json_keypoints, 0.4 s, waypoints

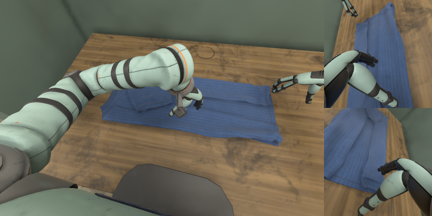R 511 -328 91, -4 -7 -100, 35 93 -8, 81, tips 12 -10 103, 18 88 105, 3 90 105. L 369 12 108, -17 20 -96, -59 76 26, 81, tips 12 10 103, 18 -89 104, 3 -89 106. Base. Head 14 52. Camera 150 17 512, 46 15 -88, 24 -97 -4
{"right": {"points": [516.4, -320.5, 210.3, 493.7, -375.4, 94.5, 528.6, -281.3, 86.8], "thumb": [12.3, -10.3, 102.9], "index": [17.9, 88.1, 104.6], "middle": [3.4, 90.0, 105.2]}, "left": {"points": [389.4, -12.6, 223.4, 339.3, 50.0, 120.9, 399.1, -26.4, 94.4], "thumb": [12.4, 10.1, 103.3], "index": [18.2, -89.1, 103.9], "middle": [3.3, -89.4, 105.5]}, "base": [0.0, 0.0, 0.000], "head": [0.243, 0.908]}

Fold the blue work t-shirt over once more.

{"right": {"points": [543.7, -288.4, 208.9, 537.1, -341.6, 90.4, 547.1, -241.5, 87.6], "thumb": [12.5, -10.2, 103.2], "index": [18.0, 89.4, 103.8], "middle": [3.4, 89.3, 105.3]}, "left": {"points": [385.3, -149.3, 222.4, 363.0, -89.4, 109.2, 396.1, -183.3, 97.4], "thumb": [12.5, 10.3, 103.2], "index": [18.2, -88.5, 104.1], "middle": [3.3, -89.1, 105.5]}, "base": [0.2, 0.1, 0.000], "head": [0.242, 0.908]}
